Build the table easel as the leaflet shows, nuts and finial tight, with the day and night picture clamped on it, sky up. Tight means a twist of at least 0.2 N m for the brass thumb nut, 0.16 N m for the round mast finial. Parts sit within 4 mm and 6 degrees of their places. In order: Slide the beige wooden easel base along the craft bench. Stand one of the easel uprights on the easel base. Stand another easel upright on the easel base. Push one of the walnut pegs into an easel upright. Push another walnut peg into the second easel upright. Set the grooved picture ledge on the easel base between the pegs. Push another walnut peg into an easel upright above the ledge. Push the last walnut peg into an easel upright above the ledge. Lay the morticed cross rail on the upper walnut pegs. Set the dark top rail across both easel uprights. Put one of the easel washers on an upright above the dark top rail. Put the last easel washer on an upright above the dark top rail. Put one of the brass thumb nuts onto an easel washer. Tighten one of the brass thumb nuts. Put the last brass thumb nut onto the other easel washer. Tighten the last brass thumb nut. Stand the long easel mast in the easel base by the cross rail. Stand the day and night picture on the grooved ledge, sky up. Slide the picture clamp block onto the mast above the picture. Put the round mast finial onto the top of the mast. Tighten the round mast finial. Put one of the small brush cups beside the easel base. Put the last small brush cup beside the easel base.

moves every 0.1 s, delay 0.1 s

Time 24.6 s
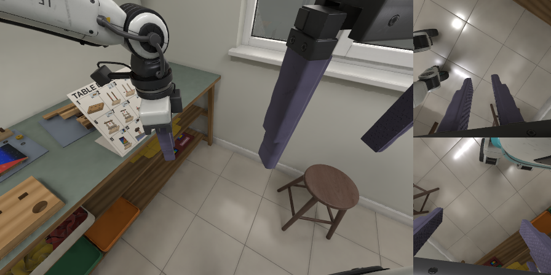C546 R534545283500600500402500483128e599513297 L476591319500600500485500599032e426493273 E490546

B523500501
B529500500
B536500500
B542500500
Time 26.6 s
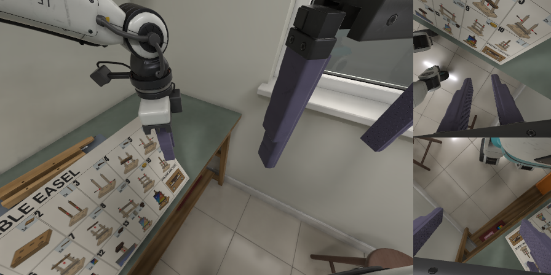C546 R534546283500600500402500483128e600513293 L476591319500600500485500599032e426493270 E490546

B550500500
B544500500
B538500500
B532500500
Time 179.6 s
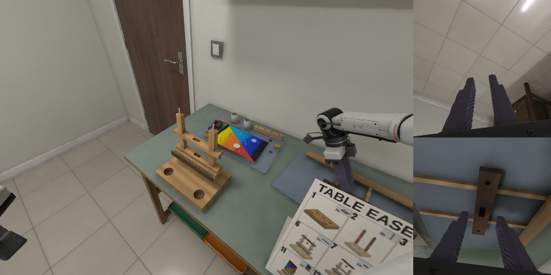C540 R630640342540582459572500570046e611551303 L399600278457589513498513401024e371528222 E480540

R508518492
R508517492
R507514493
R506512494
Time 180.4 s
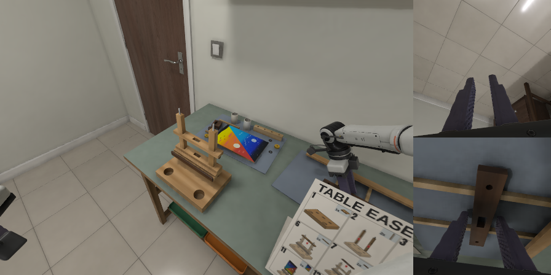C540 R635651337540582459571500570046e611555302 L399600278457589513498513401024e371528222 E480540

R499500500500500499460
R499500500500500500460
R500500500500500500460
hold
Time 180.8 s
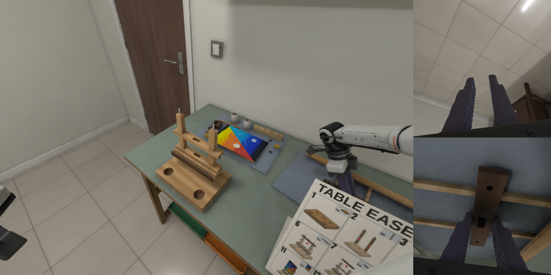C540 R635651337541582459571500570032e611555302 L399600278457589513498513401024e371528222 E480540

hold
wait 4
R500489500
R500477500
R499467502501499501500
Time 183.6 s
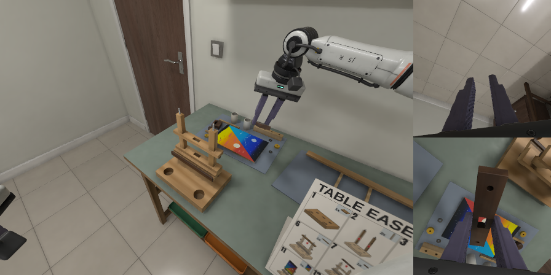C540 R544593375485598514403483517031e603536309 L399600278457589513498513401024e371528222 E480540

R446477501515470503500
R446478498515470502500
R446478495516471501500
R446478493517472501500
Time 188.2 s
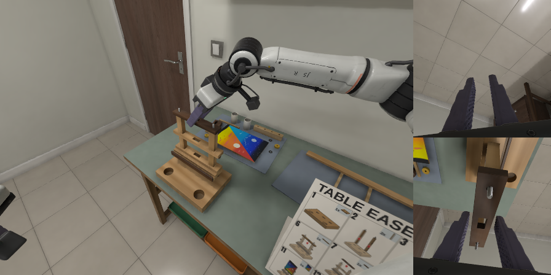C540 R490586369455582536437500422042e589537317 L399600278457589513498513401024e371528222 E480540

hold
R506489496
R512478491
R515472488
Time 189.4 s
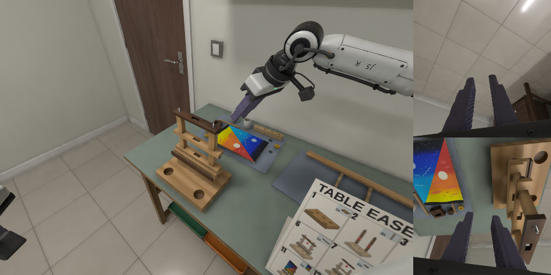C540 R529584370468588534419493441030e609537304 L399600278457590513498513401024e371528222 E480540

R556530478492516497500
R552528472492515497500
R547525469492514497500
R536520473494511498500
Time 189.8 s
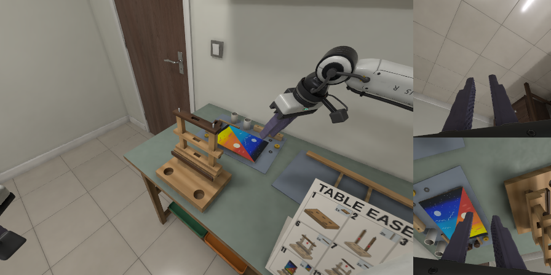C540 R553597360478593530408490463030e621541291 L399600278457590513498513401024e371528222 E480540

R524514481496507498500
R512507490497503499500
R504502497
hold
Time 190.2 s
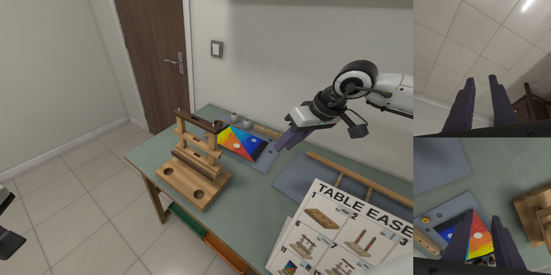C540 R562602353482595526405490472030e627543282 L399600278457589513498513401024e371528222 E480540

hold
B504500502
B514500508
B528500517
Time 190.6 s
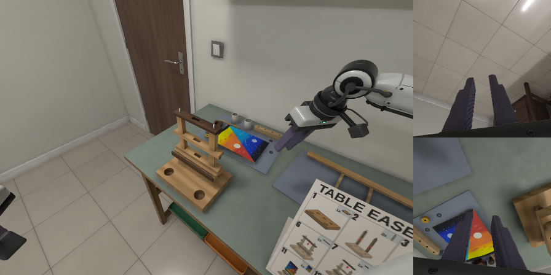C540 R562602353482595526405490472030e627544282 L399600278457589513498513401024e371528222 E480540

B542501525
R498501503 B552502531
B557502534
B556502534
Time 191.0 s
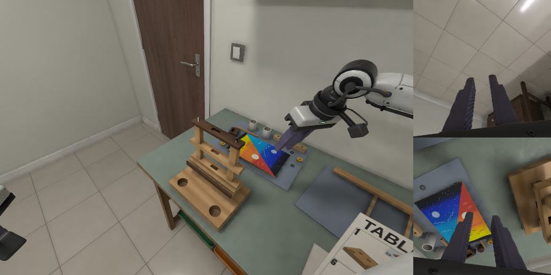C540 R561602353482595526405490472030e629543278 L399600278457589513498513401024e372528221 E480540

L500500499 B552501531
B543501526
B531501519
R501499498 L501499499 B516500511
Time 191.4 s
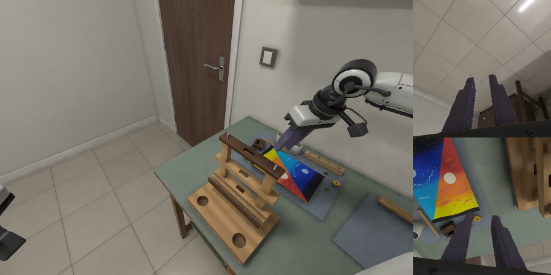C540 R561602353482595526405490472030e628543279 L399600278457590513498513401024e372528220 E480540

hold
hold
hold
hold
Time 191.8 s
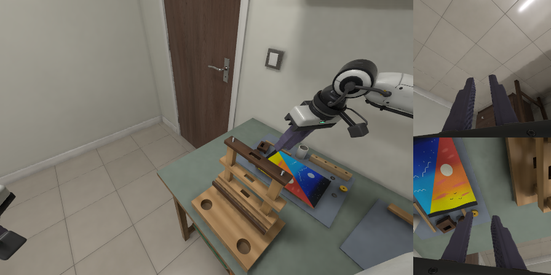C540 R561602353482595526405490472030e626543283 L399600278457589513498513401024e371528222 E480540

L499501501
hold
hold
hold
R512502489497505499500
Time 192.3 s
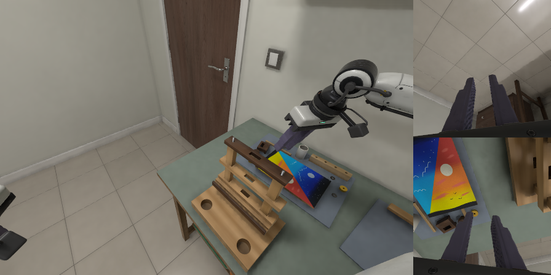C540 R561602353482595526405490472030e627543282 L399600278457589513498513401024e371528222 E480540

R527504477495510498500
R540508469493514498500
R549514468491517498500
R554520475490517497500
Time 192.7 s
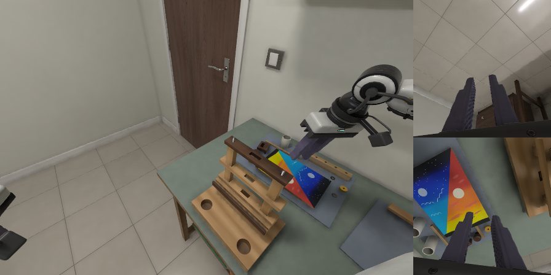C540 R575604343488597521401491489030e631544274 L399600278457589513498513401024e371528222 E480540

R555525483491516497500
R555529493492515497500
R555532502493513497500
R553534508493512498500e499502505
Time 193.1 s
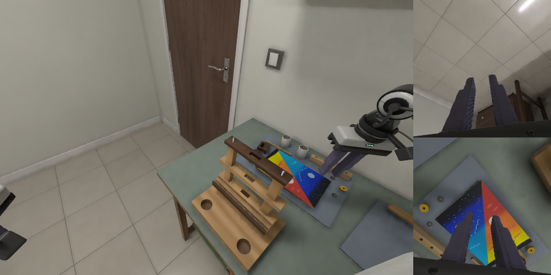C540 R599616337496599510401494514030e634545263 L399600278457589513498513401024e371528222 E480540

R551535510494511498500
R545537510495509498500
R537538508497508498500
R523535506499505498500
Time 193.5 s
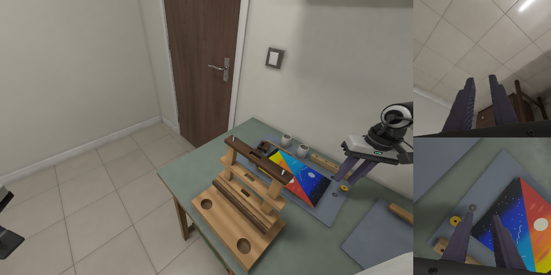C540 R620631340498600501404498529030e633545267 L399599278457589513498513401024e371528222 E480540

R509527503
R502515502500500499500
hold
hold
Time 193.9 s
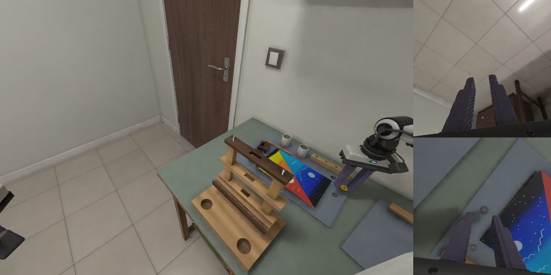C540 R625641341500600500405500532030e631545272 L399599278457589513498513401024e371528222 E480540

hold
hold
R498511499
R497523498
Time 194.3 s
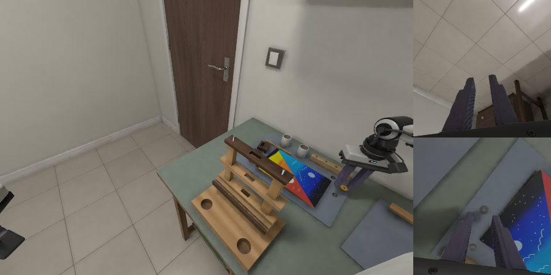C540 R624641342500600500405500532030e631545272 L399599278457589513498513401024e371528222 E480540

R498525499
R500520500
R500512500
hold
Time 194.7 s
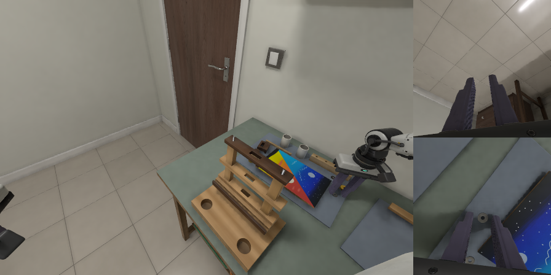C540 R624651341500600500405500532030e630547276 L399599278457589513498513401024e371528222 E480540

R500500500501500500500
hold
hold
hold
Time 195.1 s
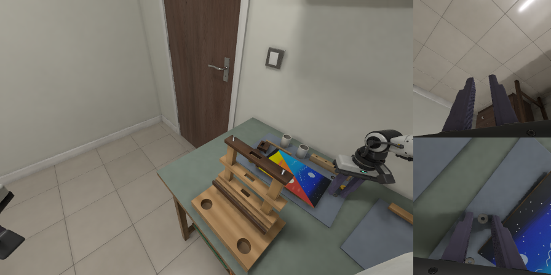C540 R624651341500600500405500532030e630547276 L399599278457589513498513401024e371528222 E480540

R500502500
R500503500
R500504500
R500504500
R500504500
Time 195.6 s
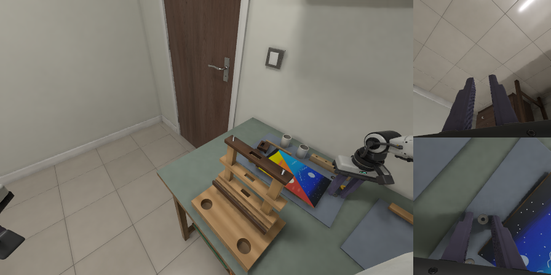C540 R624653341500600500405500532030e630547276 L399599278457589513498513401024e371528222 E480540

R500504500
hold
R500500500
hold
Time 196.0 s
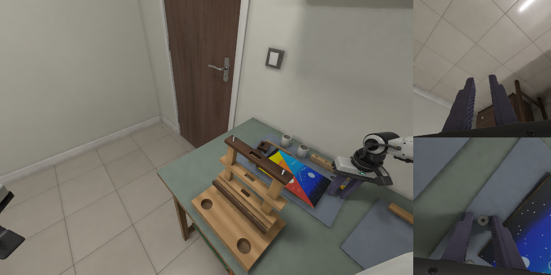C540 R624653341500600500405500532030e630547277 L399599278457589513498513401024e371528222 E480540

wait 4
R500500500500500500493
hold
hold
R500500500500500500504
hold
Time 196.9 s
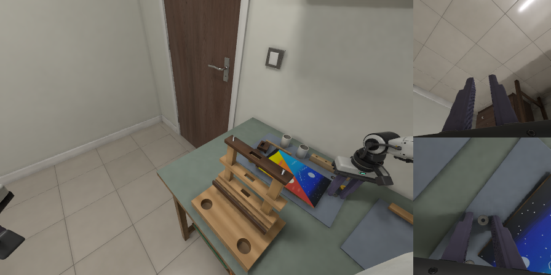C540 R624653341500600500405500532030e629547277 L399599278457589513498513401024e371528222 E480540

R500501500500500500493
hold
hold
hold
R500500500500500500504
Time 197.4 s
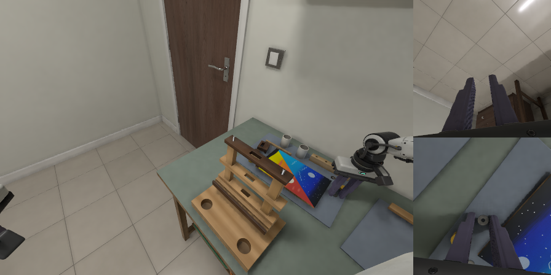C540 R624653341500600500405500532024e629547277 L399599278457589513498513401024e371528222 E480540

R500501500500500500494
hold
hold
hold
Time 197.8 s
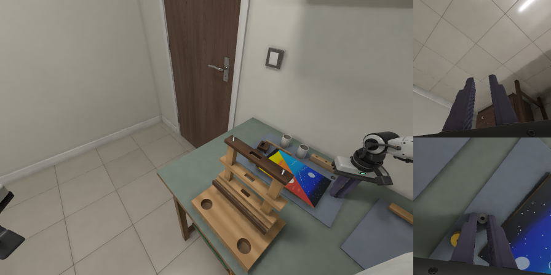C540 R624653341500600500405500532016e629547277 L399599278457589513498513401024e371528222 E480540

hold
hold
R500489499
R500476500
R498465500
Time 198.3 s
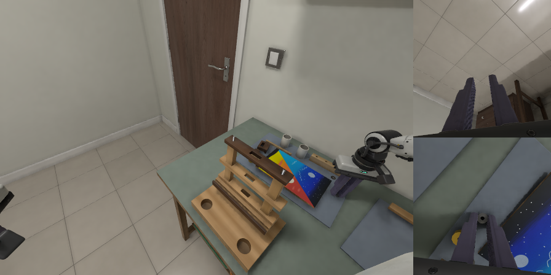C540 R624650341500600500405500532016e630547276 L399599278457589513498513401024e371528222 E480540

R494460500501499499500
R483456502505497497500
R471454503509496495500
R462454503512495493500
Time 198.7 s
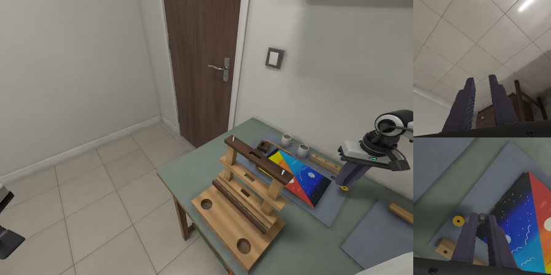C540 R618632342504600506405502530016e632544268 L399599278457589513498513401024e371528222 E480540

R458455503512494492500
R455456504512493492500
R453458504512493492500
R451460504511493492500
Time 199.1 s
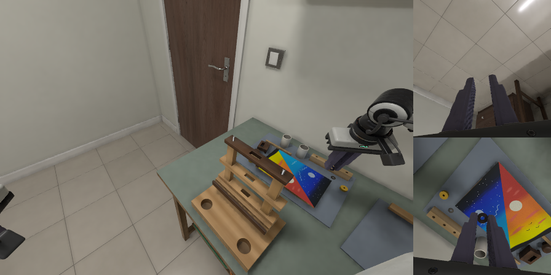C540 R600612343514595526403509522016e634543264 L399599278457589513498513401024e371528222 E480540

R449462503510494492500
R447464503507494494500
R446466502503493495500
R446467500498493497500e470494554 Le500501500
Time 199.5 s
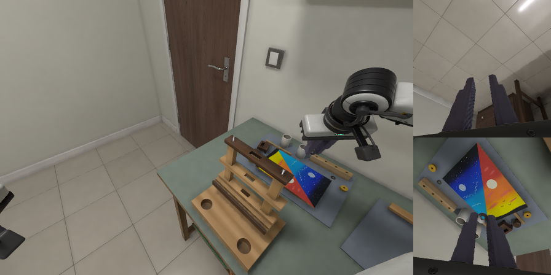C540 R577595344521589541402517514016e629544277 L399599278457589513498513401024e371528222 E480540

R445468499494493500500
R444468498490493502500
R442472496487492504500e459477540
R440475496485492506500e458466531
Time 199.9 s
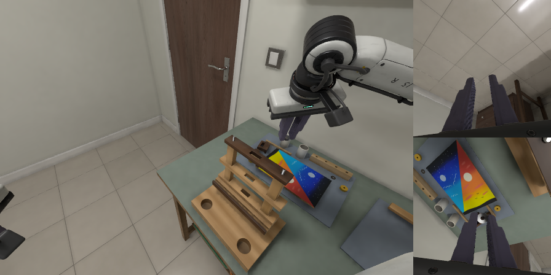C540 R553581343517593533402517501016e614540300 L399599278457589513498513401024e371528222 E480540

R439479495483492507500e459462523
R439485495482492508500e459470519
R443493496483493508500e460485518
R462507497489495506500
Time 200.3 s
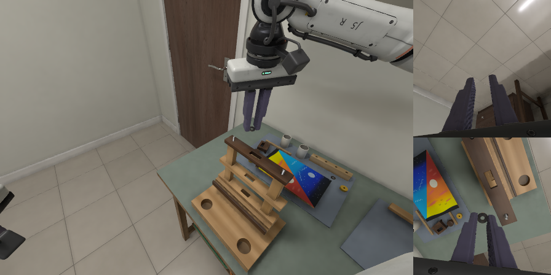C540 R526572341505600508401506486016e594525312 L399599278457589513498513401024e371528222 E480540

R482518498495497504500
R495515499
hold
hold
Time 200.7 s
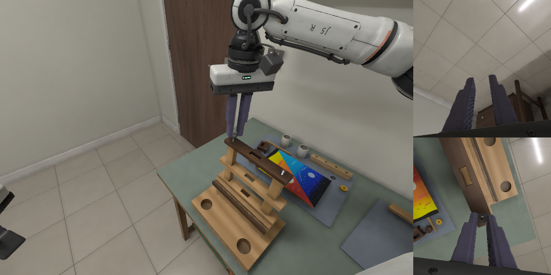C540 R518578340500600501402500482016e587526316 L399600278457589513498513401024e371528222 E480540

hold
R500500501499500500500
R499501503
R499503504
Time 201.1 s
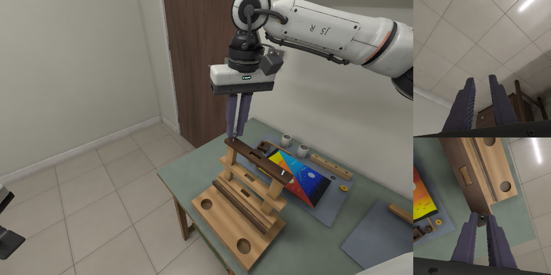C540 R518578341500600500402500482016e587527316 L399600278457589513498513401024e371528222 E480540

R499505502
R500505500
R500505500
R500505500
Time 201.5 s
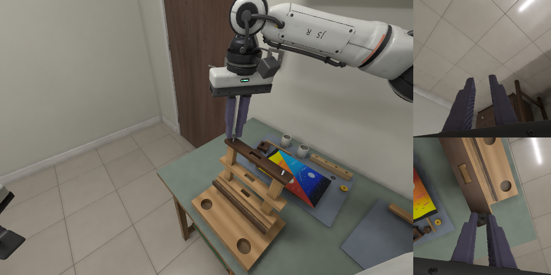C540 R518580341500600500402500482016e587527316 L399600278457589513498513401024e371528222 E480540

R500505500
R500505500
R500505500
R500505500
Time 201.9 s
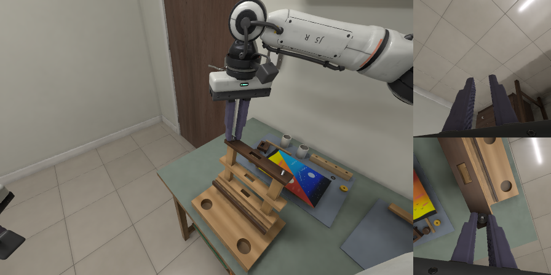C540 R518582341500600500402500482016e587528316 L399600278457589513498513401024e371528222 E480540

R500505500
R500504500
R500500500
hold
hold
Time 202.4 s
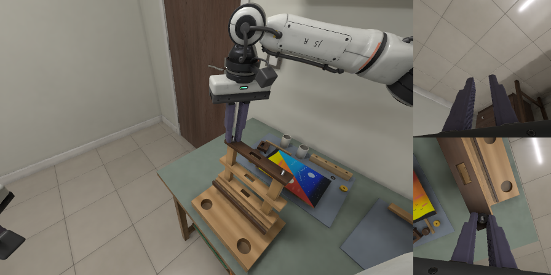C540 R518583341500600500402500482016e587529316 L399600278457589513498513401024e371528222 E480540

hold
hold
hold
R500500500500500500515
R500500500500500500512
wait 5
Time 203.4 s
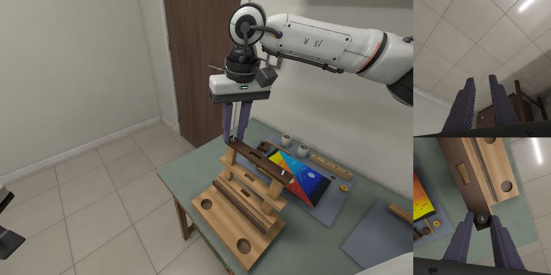C540 R518583341500600500402500482028e587529316 L399600278457589513498513401024e371528222 E480540

hold
R500488500
R500476500
R500469500
R503470501500501500504
